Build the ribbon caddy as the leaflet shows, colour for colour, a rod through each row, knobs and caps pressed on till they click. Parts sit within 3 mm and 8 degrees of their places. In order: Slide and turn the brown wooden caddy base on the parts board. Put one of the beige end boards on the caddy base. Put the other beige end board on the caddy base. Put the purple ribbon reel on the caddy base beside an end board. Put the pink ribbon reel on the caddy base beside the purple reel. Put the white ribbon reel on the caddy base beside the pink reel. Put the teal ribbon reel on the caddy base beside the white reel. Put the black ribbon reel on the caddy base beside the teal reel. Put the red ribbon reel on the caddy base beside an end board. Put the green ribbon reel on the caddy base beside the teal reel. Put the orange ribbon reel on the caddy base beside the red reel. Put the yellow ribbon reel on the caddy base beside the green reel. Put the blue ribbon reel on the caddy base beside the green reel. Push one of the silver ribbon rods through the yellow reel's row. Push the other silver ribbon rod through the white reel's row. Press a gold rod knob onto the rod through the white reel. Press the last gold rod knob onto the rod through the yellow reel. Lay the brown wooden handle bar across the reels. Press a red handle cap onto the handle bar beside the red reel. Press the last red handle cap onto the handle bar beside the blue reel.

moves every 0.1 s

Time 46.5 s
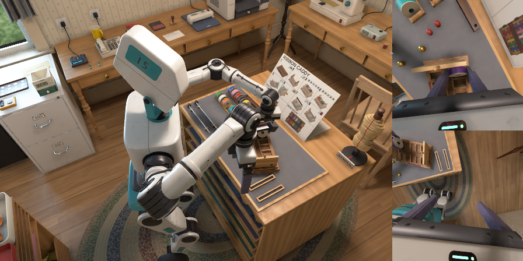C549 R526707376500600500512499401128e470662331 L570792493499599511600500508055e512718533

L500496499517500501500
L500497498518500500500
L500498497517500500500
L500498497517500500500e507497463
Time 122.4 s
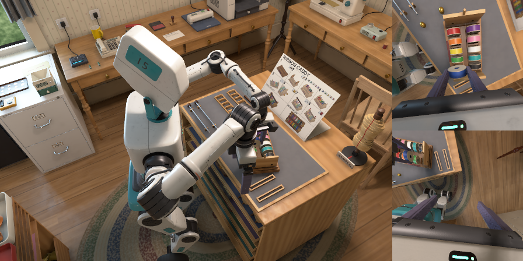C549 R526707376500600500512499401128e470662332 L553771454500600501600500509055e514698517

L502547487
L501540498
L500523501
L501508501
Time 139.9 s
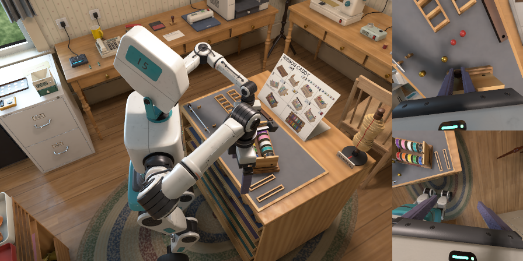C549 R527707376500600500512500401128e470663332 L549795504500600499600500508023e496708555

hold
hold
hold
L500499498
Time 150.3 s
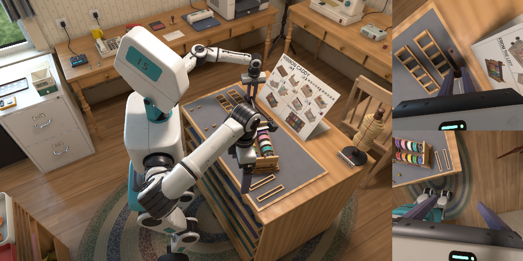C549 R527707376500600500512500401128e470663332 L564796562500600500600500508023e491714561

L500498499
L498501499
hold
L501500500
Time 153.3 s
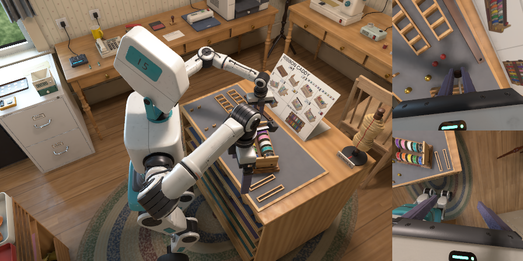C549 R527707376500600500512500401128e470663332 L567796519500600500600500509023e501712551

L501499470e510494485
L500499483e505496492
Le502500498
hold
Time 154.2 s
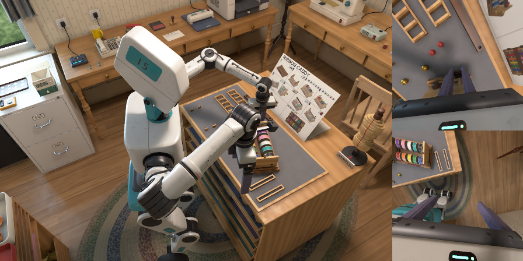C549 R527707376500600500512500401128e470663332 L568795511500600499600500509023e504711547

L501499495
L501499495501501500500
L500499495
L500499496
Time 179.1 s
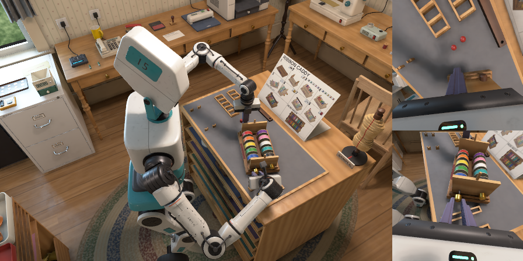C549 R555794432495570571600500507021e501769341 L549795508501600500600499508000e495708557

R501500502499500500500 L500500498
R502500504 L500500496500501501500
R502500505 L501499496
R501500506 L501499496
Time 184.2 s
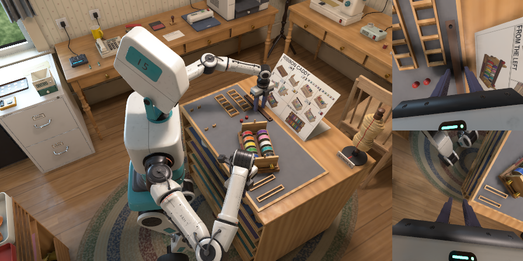C549 R528763383500600501572499570032e501725319 L575805550500600500587500549044e502720550

L500500500500500500460
hold
hold
L500500500500500500476
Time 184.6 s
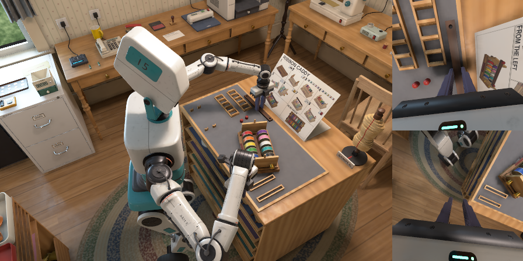C549 R528763383500600501572499570032e501725319 L575805550500600500587500549024e502720550

hold
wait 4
L500483500
L500464499
L499450496500501500500e497474502
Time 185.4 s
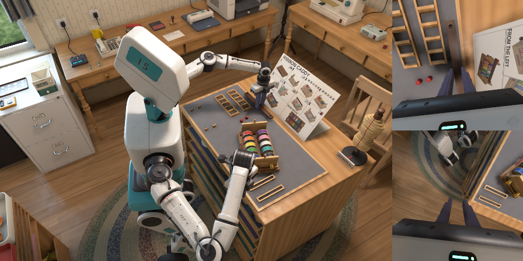C549 R528763383500600501572499570032e501725319 L575798550500600500587500549023e501717551

L497446489500502501500e497471499
L495449476500503501500
L492458461500506501500
L490472450500508500500
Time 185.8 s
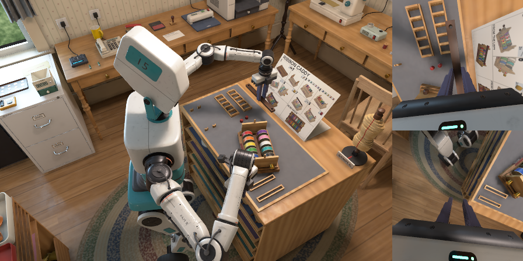C549 R528763383500600501572499570032e501725318 L574776539500600500590500544023e500705550

L489483443500508500500e502486492
L488490442499508501500e505488488
L487492442499509501500e507489485
L488493442499509500500
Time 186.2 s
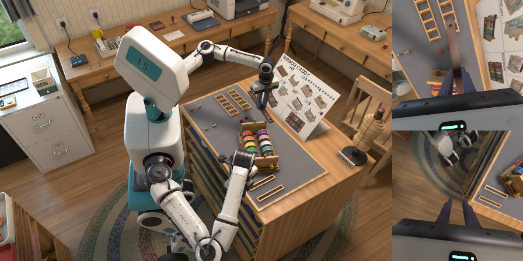C549 R528763383500600501572499570032e501725318 L569770514500600500595500532023e502700546

L489493441500509500500
L489493441500509501500
L489492441499509501500
L488492441499509500500e511492470
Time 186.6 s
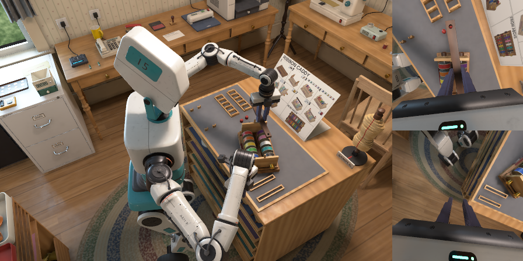C549 R528763383500600501572499570032e501725319 L565767488499600500598501519023e508697535

L488495443499509500500e510492468
L491503457500506500500
L495511474500504500500
L498510487
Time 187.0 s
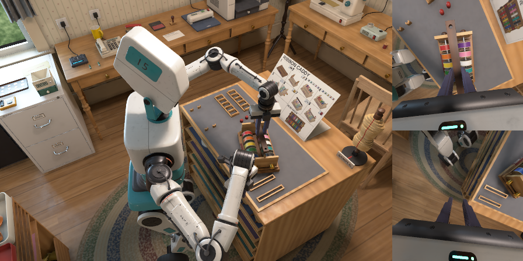C549 R528763382500600501572499570032e501725318 L562767470499600501600501509023e512696524

L499506494
L500502498
hold
hold
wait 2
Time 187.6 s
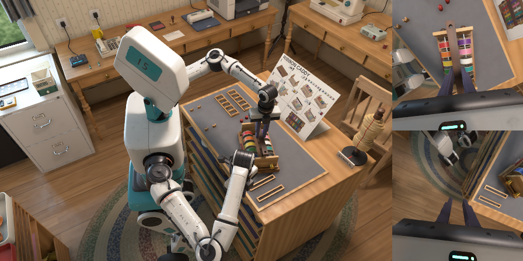C549 R528763383500600501572499570032e501725318 L562770467499600500600501508023e512697523

L500499501
hold
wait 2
L501501499
L502503498499500500500
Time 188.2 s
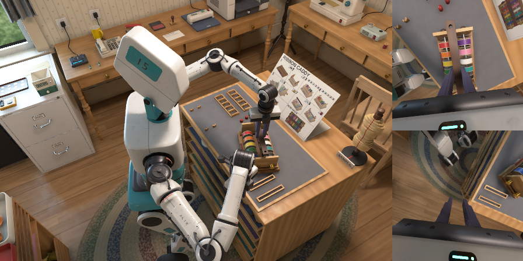C549 R528763383500600501572499570032e501725318 L562770467499600500600501508023e512697523

L502505498
L501505499500500499500
L500506499
L500506499
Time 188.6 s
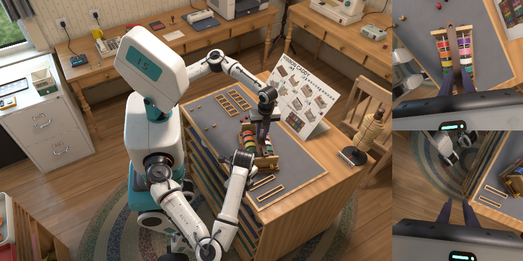C549 R528763383500600501572499570032e501725318 L562772467500600500600500508023e513698523

L500505499
L500505500
L500505500
L501505500
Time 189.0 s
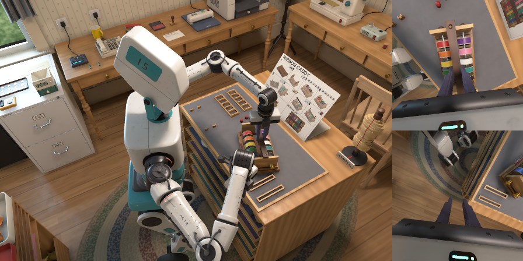C549 R528763383500600501572499570032e501725318 L562774467500600500600500508023e513699523

L501505500
L500505500
L500505500
L500506500
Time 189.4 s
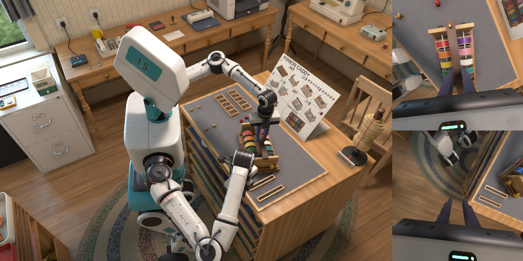C549 R528763383500600501572499570032e501725318 L562776467500600500600500508023e513700523

L500505500499500500517
hold
L500501499500500500500
hold
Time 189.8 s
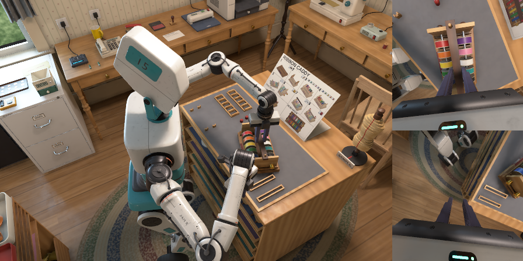C549 R528763383500600501572499570032e501725318 L563778467500600499600500508037e514701523

hold
hold
hold
hold
L498485505500501500500
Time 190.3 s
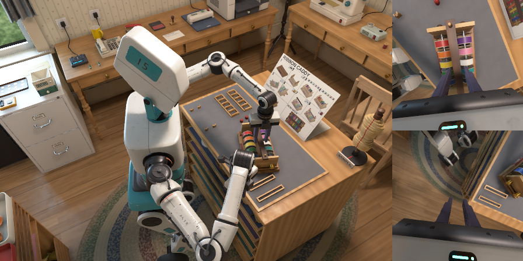C549 R528763383500600501572499570032e501725318 L563778466500600499600500508040e514701523

L496472512500502500494
L493475528500505500500e487485524
L489486545500508500500
L488494554500510501504
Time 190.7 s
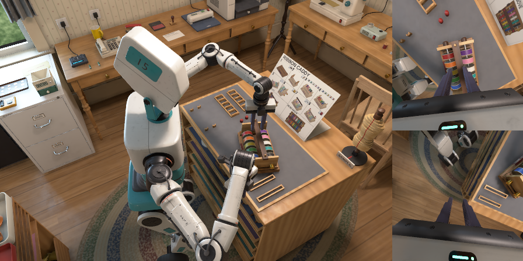C549 R528763383500600501572499570032e501725318 L558768481501600499600499499034e508696534

R500499501499500500500 L489498556500510501500
R500500500 L489500556501510501500e475503540
L489501556501510500500e473503537
L488502556501510500500e472507535
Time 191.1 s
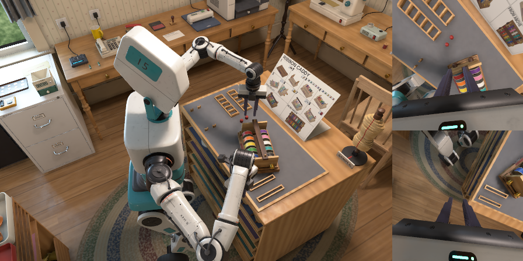C549 R528763383500600500572500570032e502725319 L553768506501600499599499483034e496698552

L488506554501510501500e472511532
L490519546500508501500e477513525
L492534537500506501500
L495545522501504501500
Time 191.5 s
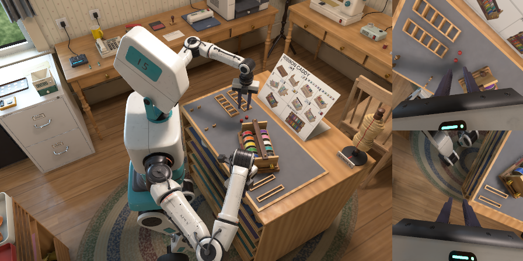C549 R528763383500600500572500570032e502725319 L548776523500600499596500473034e485704564

L498550509501502500500
L499546502
L499536500e504511499
L500520499
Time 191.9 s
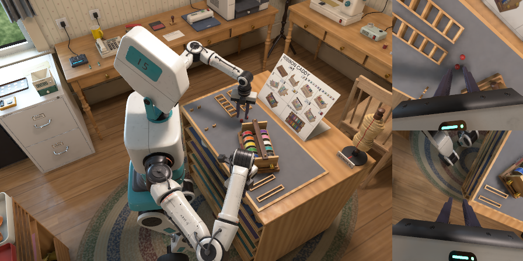C549 R528763383500600500572500570032e502725319 L547796525500600500596500471034e485711565

hold
hold
hold
hold
L501507501
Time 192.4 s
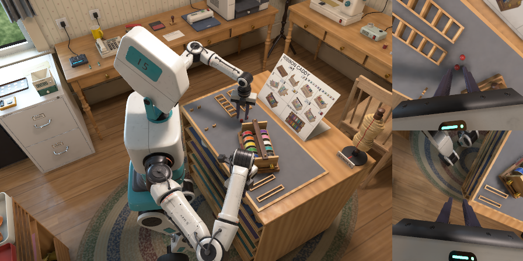C549 R528763383500600500572500570032e502725319 L547797525500600500596500471034e486712564

L501514503
L500518503
L499516502
L500509501
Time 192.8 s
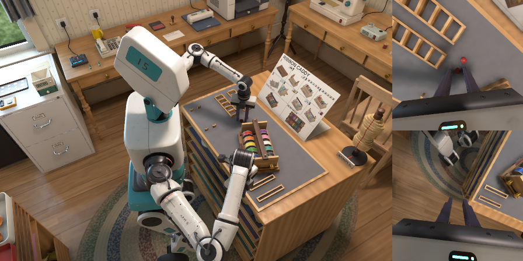C549 R528763383500600500572500570032e502725319 L547804526500600500596500471034e486715564

L500503501
hold
L500500500501500500466
hold
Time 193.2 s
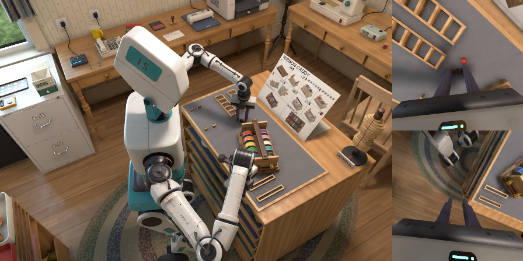C549 R528763383500600500572500570032e502725319 L547805527500600500596500471034e486715564

hold
hold
L500500500
hold
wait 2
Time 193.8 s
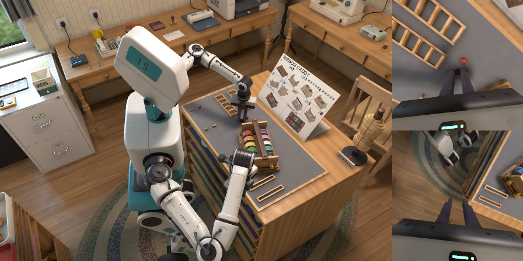C549 R528763383500600500572500570032e502725319 L547805527500600501596500471018e487715564

L503485491500497500500
L507470481500495500500
L511458474500494500500e513480486
L513452471500492500500e514476483
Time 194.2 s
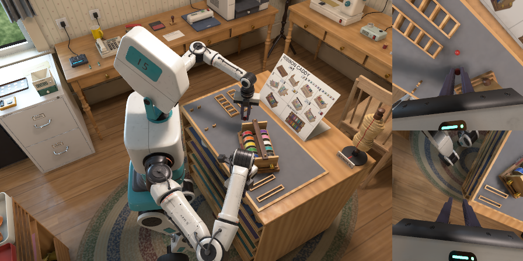C549 R528763383500600500572500570032e502725319 L551791518500600500598500479018e490710561

L514449469500492500500e516477479
L513449468500492500500e516478477
L513450468500491500500e516477474
L512456469500492500500e514479474
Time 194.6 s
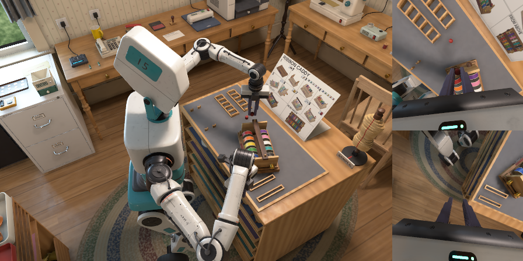C549 R528763383500600500572500570032e502725319 L558768504500600500600500492018e497700551

L509480476499494500500
L506505485499496500500
L503512493
L502507498
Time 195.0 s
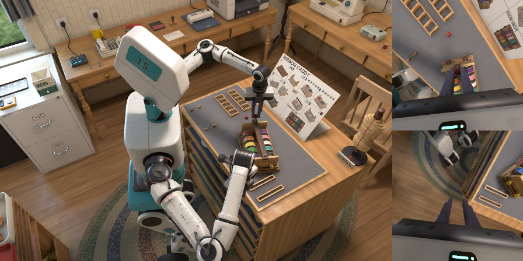C549 R528763383500600500572500570032e502725319 L560768499500600500600500497018e501698545

L501503499
hold
hold
hold
hold
